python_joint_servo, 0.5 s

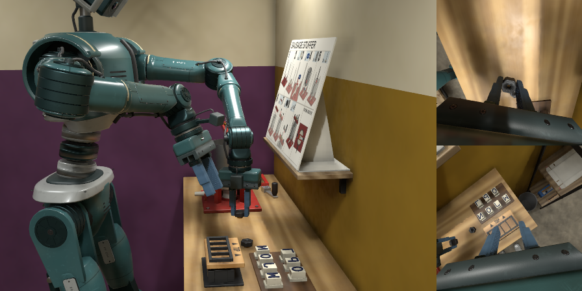R joints 87 70 -100 137 -126 79 85, 392 -266 1025, 41 -10 -91, -23 -97 0, 40. L joints 87 6 -122 82 -89 58 -24, 438 0 876, 0 0 -100, 98 -19 0, 27. Torso joints 495. Base. Camera 504 -1284 1326, -10 98 -20, 100 9 -1
right.servo_j([1.516, 1.216, -1.748, 2.383, -2.191, 1.373, 1.490])
right.gripper.move(0.040)
left.servo_j([1.517, 0.105, -2.123, 1.434, -1.550, 1.006, -0.423])
left.gripper.move(0.027)
torso.move(0.495)
base.move(0.000, 0.000, 0.000)

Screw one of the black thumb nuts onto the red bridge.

right.servo_j([1.515, 1.216, -1.748, 2.383, -2.192, 1.373, 1.490])
left.servo_j([1.697, 0.220, -2.039, 1.633, -1.463, 1.126, -0.322])
left.gripper.move(0.001)
